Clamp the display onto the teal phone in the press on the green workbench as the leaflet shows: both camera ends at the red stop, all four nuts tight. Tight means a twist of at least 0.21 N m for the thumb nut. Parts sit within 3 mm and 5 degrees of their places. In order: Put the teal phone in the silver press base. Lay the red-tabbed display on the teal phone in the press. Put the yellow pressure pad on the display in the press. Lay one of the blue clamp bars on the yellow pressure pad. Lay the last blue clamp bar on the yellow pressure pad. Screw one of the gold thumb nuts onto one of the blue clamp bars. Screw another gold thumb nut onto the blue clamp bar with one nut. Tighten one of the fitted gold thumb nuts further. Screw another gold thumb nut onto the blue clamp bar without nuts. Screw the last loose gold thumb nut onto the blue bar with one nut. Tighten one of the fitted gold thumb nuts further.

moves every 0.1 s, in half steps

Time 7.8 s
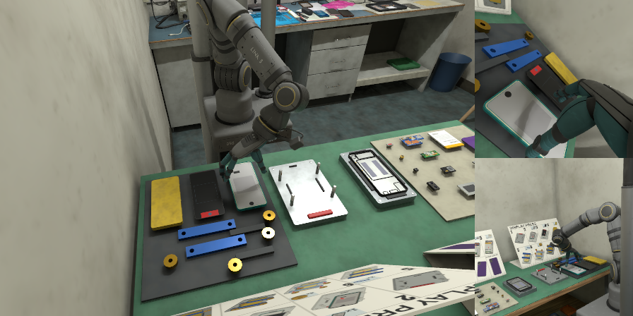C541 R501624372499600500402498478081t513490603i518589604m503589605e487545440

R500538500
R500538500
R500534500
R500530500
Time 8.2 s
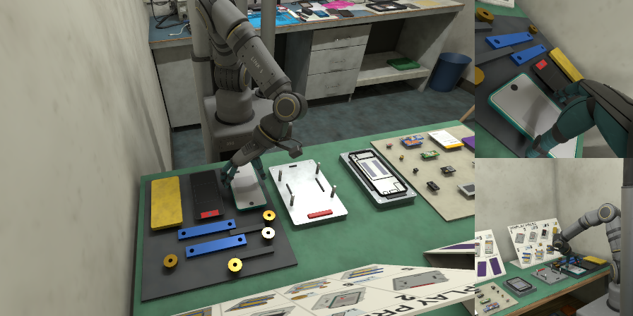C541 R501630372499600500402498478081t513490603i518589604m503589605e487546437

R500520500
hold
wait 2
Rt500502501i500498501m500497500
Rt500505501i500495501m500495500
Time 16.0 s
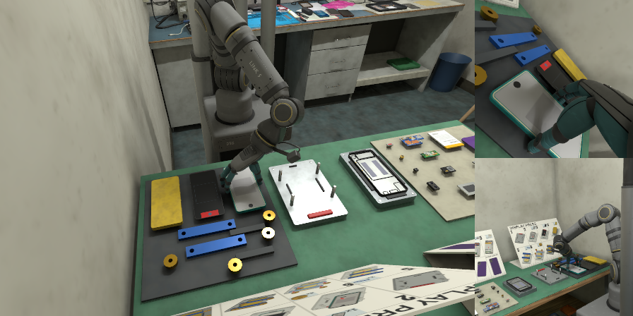C541 R500632371498600500403498475073t513496605i518583605m504581605e487547436

Rt500513501i499490501m500498500
Rt500519500i499487501m500496500
Rm500495500
Rt501518500i500488501m500494500
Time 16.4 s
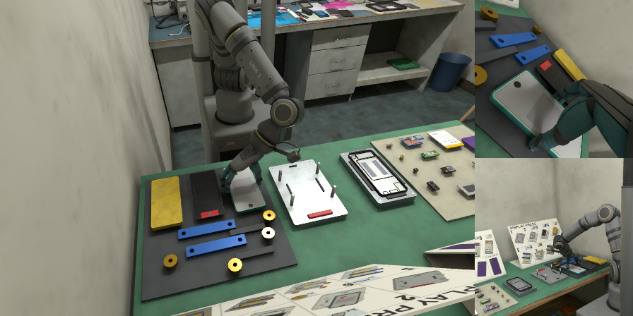C541 R500632371498600500403498475069t512499605i517580605m503581605e487547436

Rt501517501
hold
hold
hold
R497498500
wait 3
R499478498
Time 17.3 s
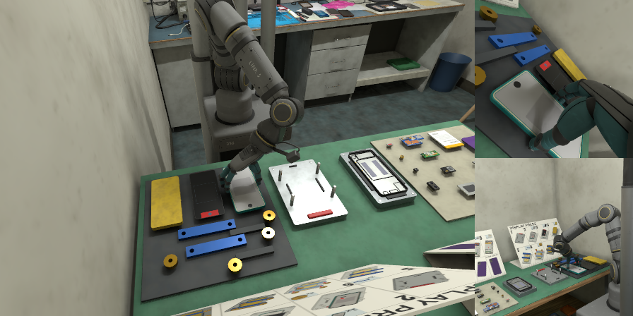C541 R500632371498600500403498475069t513499605i518580605m503581605e487547436

R502456499
R504434499
R516426500e507486523
R547438497
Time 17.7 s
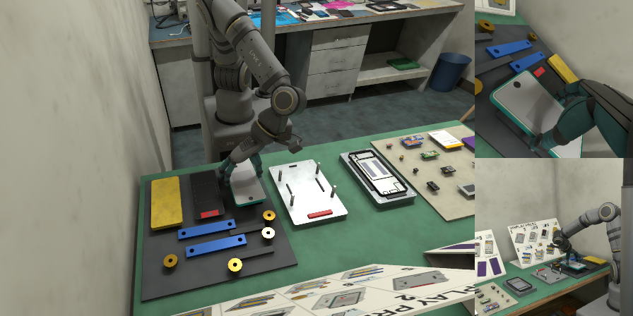C541 R501624370498600499403498475069t513499605i518580605m503581605e488545440

R581456494500502500500
R614476493
R634488492501504502500
R641494491
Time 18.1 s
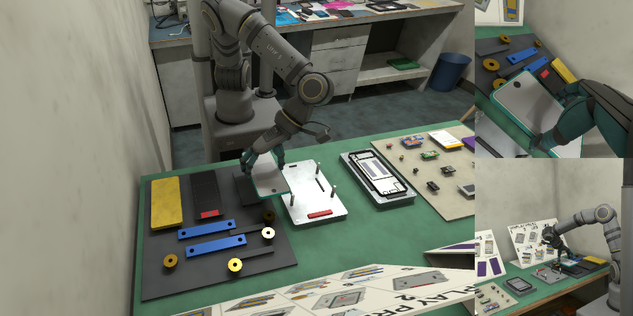C541 R513619370498600499403498476069t513499605i518580605m503581605e492548434

R640500492e567558430
R615508494500502500500
R588514496
R553516497
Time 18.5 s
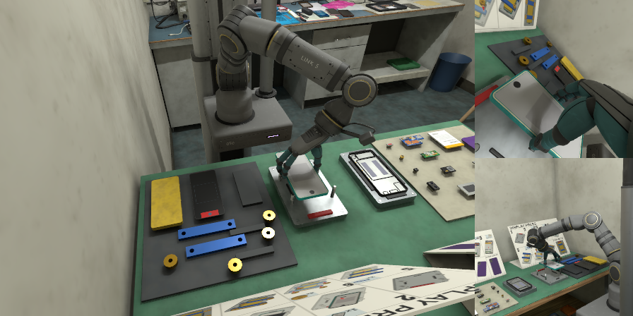C541 R536619368497600500403498478069t513499605i518580605m503581605e502556424

R526514499
R507510499
hold
hold
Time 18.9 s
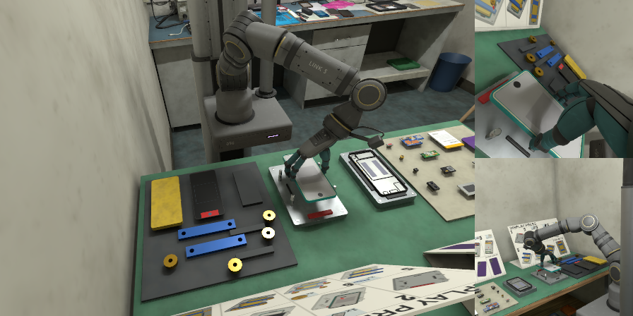C541 R539621368498600500403498478069t513499605i518580605m503581605e504558423

hold
hold
R498514501
R498530501499500498500
R498538501
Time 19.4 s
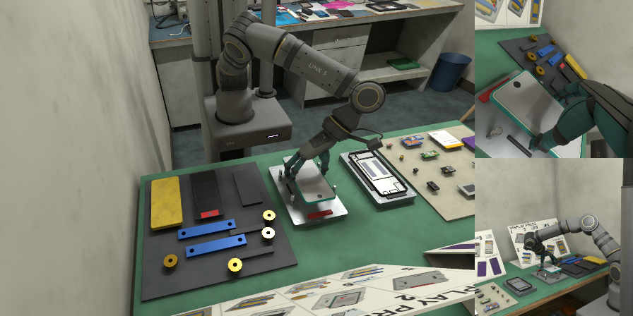C541 R539623368498600500403498478069t513499605i518580605m503581605e504559423

R498536501497500500500
R498530501
R500526500
R499518498
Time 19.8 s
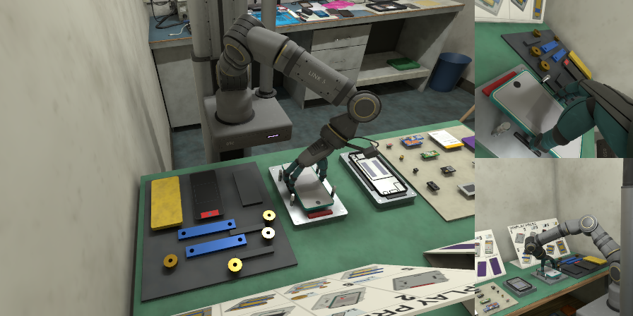C541 R539629368498600499403498478069t513499605i518580605m503581605e504560422

R499510498t500513501i500491501m500495500
Rt500504500i500497500m500498500
Rt500499500i500501500m500501500
Rt500499500m500502500
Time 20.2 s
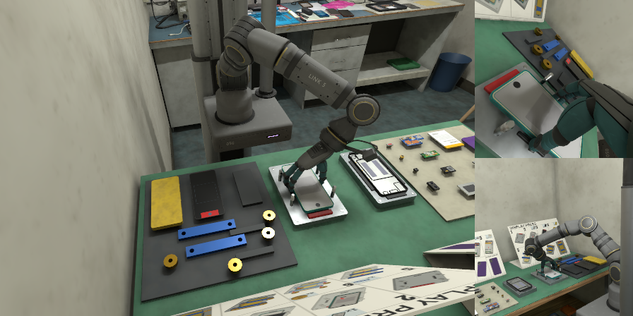C541 R539630368498600499403498478070t512498604i518580605m503581605e504560421

Rt500499500i500502500m500502500
Rt500498500i500502500m500503500
Rt500496500i500505500m500504500
hold
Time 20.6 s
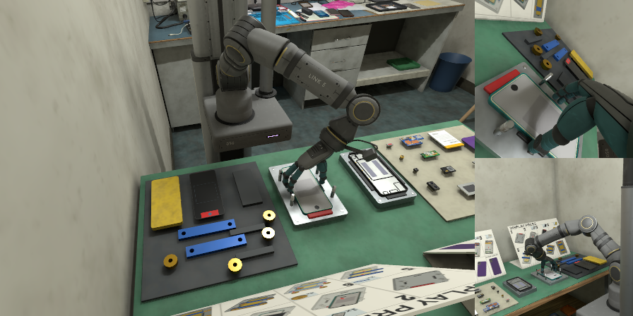C541 R539630368498600499403498478077t512495604i518584605m503584605e504560421

hold
Rt500499500
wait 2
R498478501
R494456500e491488508
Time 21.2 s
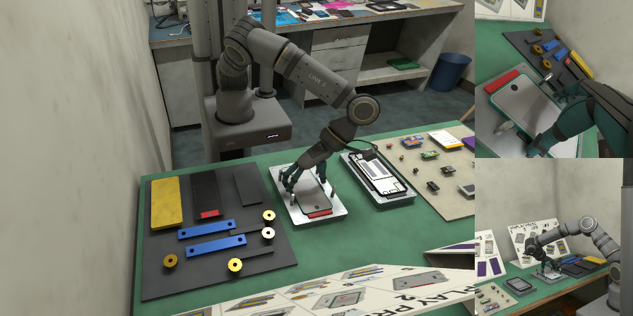C541 R539630368498600499403498478081t512492604i518587605m503586605e504560421

R470438499
R441432498
R408448496
R385470497
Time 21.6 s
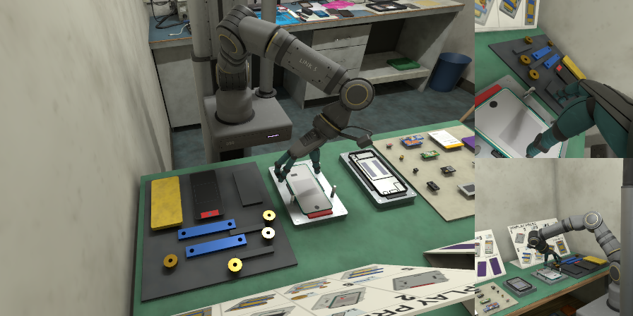C541 R534621368498600498403498478081t512492604i518587605m503586605e499554426

R370488497e439458552
R364496497503500500500
R361498497
R360498495
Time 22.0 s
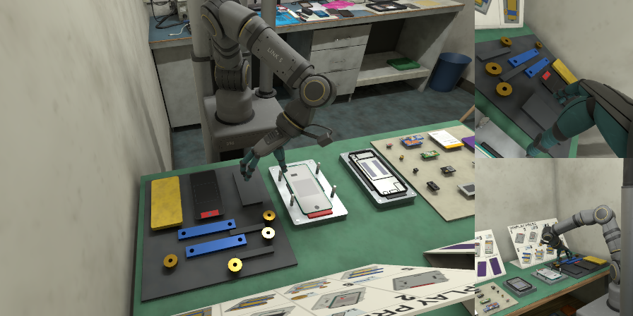C541 R511619367499600499403498478081t512492604i518587605m503586605e490548434

R358498496
R361500497
R367504497e471486537
R378510498
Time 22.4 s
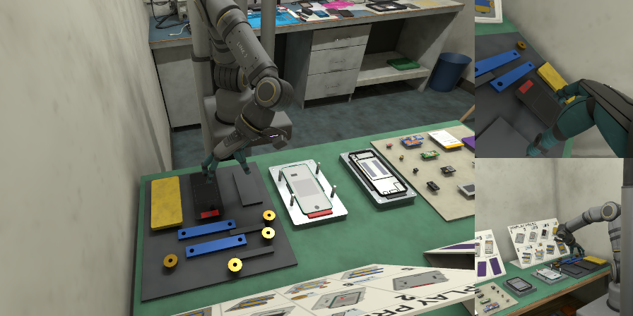C541 R489619367499600500403499478081t512492604i518587605m503586605e485544442

R407524498
R442534499
R470530499
hold
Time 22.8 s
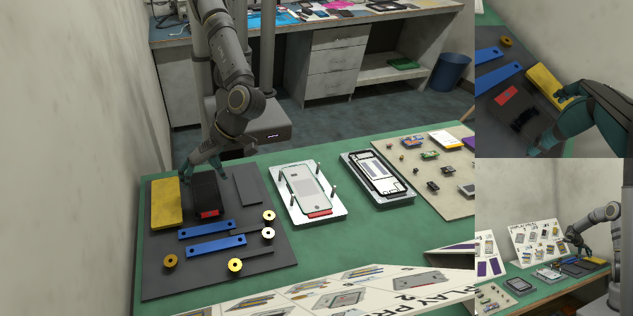C541 R478622366499600500403498478081t512492604i518587605m503586605e482544444

hold
hold
R500500500
hold
R500502500
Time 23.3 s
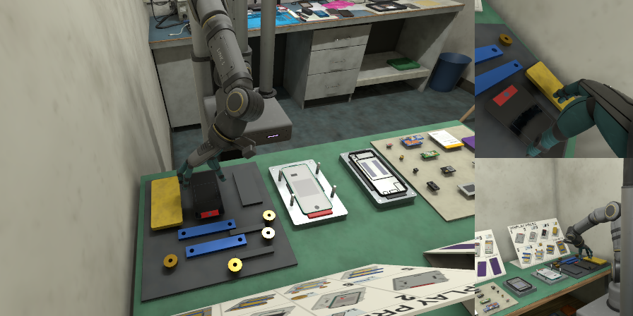C541 R477624366498600499403498478081t512492604i518587605m503586605e482544443

R500514500
R500528500500502500500
R500536500
R502538499
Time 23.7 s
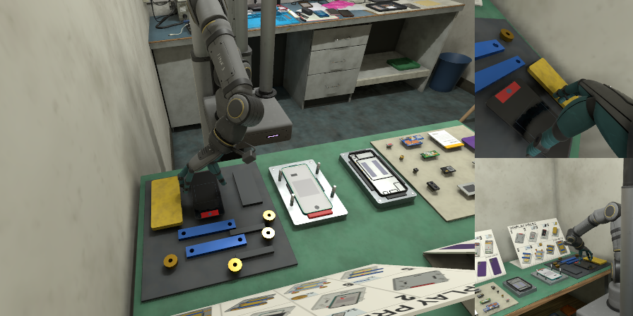C541 R476627367498600499402498478081t512492604i518587605m503586605e481545442

R502536499
R499532498
hold
R500512500
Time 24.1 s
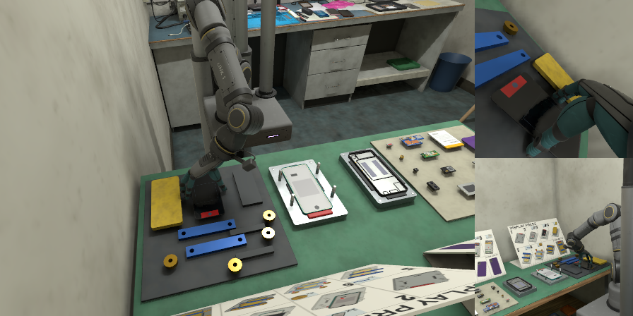C541 R477633366498600500402498479081t512492604i518587605m503586605e480547439

hold
hold
hold
Rt500502500i500497500m500497500
Rt500505500i500494500m500494500
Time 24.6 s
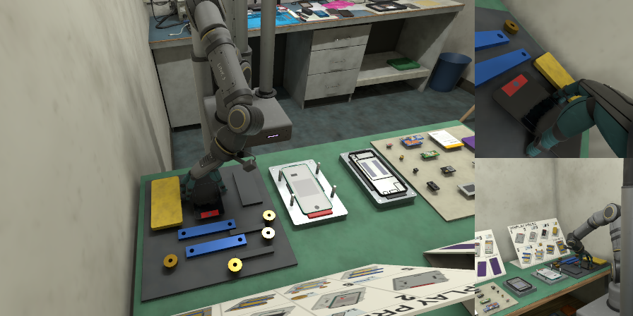C541 R477633366498600499402498479081t512492604i518586605m503586605e480547439

Rt500504500
Ri500495500m500495500
Rt501502500i500494500m500495500
Rt500502499i500494500m500495500
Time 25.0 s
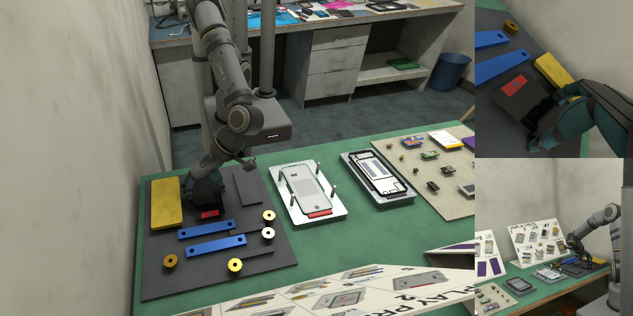C541 R477633366498600499402498479070t512497605i518580605m503580605e480547439

Rt500499500i500498500m500495500
Rt500501500i500499500m500499500
Rt500507501i500496500m500499500
Rt501513501i500493500m500498500
Rt500515501i500491500m500496500
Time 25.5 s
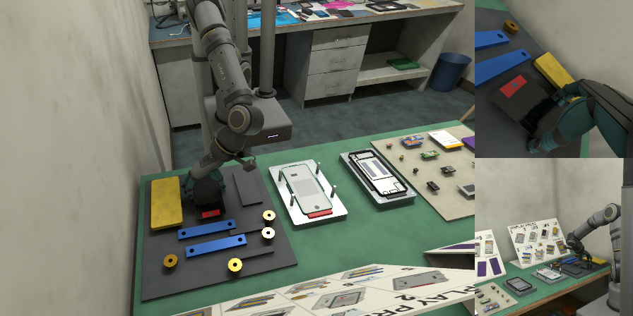C541 R477633366498600499402498479067t513497604i518576605m504577605e480547439

hold
Rt500514501i499490501m500494500
R499496498
R499478498
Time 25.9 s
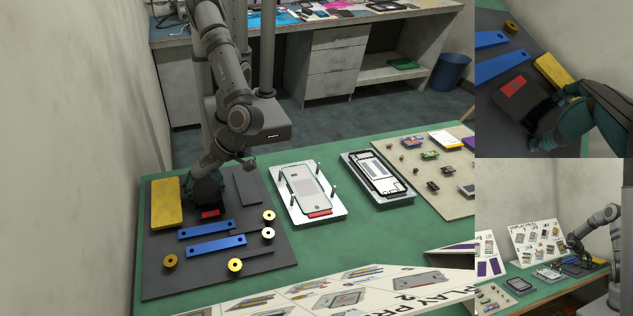C541 R477633366498600499402498479066t512498604i518576605m503577605e480547439

R500458500
R506438500
R516430500e512484527
R545440501e514490514
